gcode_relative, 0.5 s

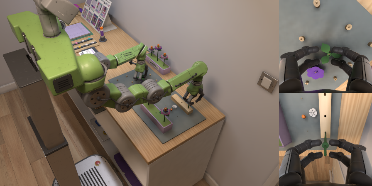R 682 -232 115, 0 0 -100, 100 -1 0, 16, tips 19 -16 131, 18 16 131, -18 16 131, -18 -15 131. L 618 212 15, 0 0 -100, 88 48 0, 29, tips 18 22 130, 18 -23 131, -18 -23 131, -18 22 131. Base. Camera -178 -898 1180, 42 59 -69, 82 -57 0

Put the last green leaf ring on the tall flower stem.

T1 G91 G1 X0.0 Y0.0 Z0.0 A0.0 B0.0 C0.0 S16.3
T2 G91 G1 X0.0 Y0.0 Z0.0 A0.0 B0.0 C0.0 S12.7
T2 M100 (thumb) 0.0 -7.5 0.0
T2 M100 (index) 0.0 9.6 0.1
T2 M100 (middle) 0.0 9.6 0.1
T2 M100 (ring) 0.0 -8.3 0.1
